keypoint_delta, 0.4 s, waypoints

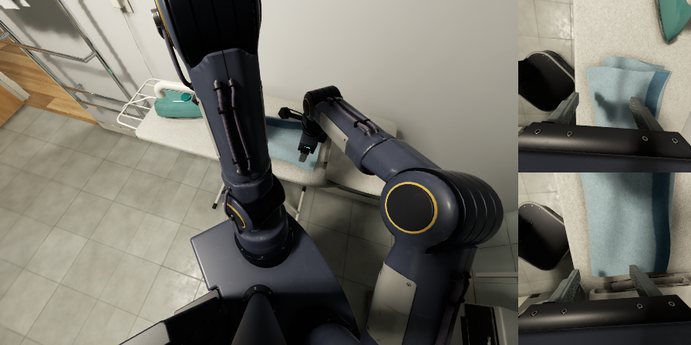R 153 587 384, 4 99 12, 30 -12 95, 80. L -88 590 451, 4 99 10, 31 -11 95, 83. Camera 1583, 0 90 44, 100 0 0

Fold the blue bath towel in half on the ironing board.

R496581496501500501501499501 L497581499507499517493501480
